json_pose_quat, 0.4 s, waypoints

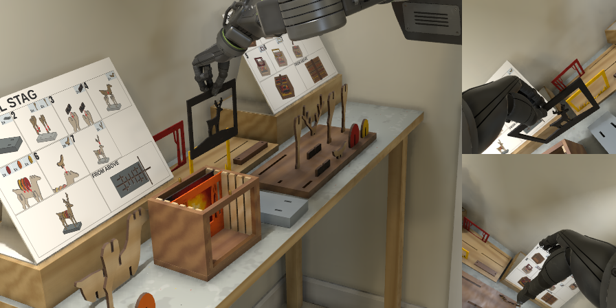R 473 -25 519, 0 0 -100, 100 0 0, 81, tips 13 -10 103, 18 89 104, 3 89 105, -11 90 102, -24 88 86. L 434 335 299, 10 0 -99, -99 -2 -10, 0, tips 12 -34 104, 19 -43 105, 5 -44 104, -8 -36 48, -18 -35 42. Base. Camera -469 1533 763, 54 -75 -38, -82 -57 -5
{"right": {"position": [0.473, -0.025, 0.519], "rotation": [0.000, -0.707, -0.707, 0.001], "gripper": 0.081, "thumb": [0.013, -0.010, 0.103], "index": [0.018, 0.089, 0.104], "middle": [0.003, 0.089, 0.105], "ring": [-0.011, 0.090, 0.102], "little": [-0.024, 0.088, 0.086]}, "left": {"position": [0.434, 0.335, 0.299], "rotation": [0.035, -0.712, 0.700, -0.037], "gripper": 0.000, "thumb": [0.012, -0.034, 0.104], "index": [0.019, -0.043, 0.105], "middle": [0.005, -0.044, 0.104], "ring": [-0.008, -0.036, 0.048], "little": [-0.018, -0.035, 0.042]}, "base": [0.000, 0.000, 0.000]}

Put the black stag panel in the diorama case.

{"left": {"position": [0.365, 0.475, 0.277], "rotation": [0.034, -0.713, 0.700, -0.035], "thumb": [0.018, -0.065, 0.086], "index": [0.015, -0.026, 0.096], "middle": [0.004, -0.030, 0.096], "ring": [-0.008, -0.036, 0.047], "little": [-0.018, -0.035, 0.043]}}
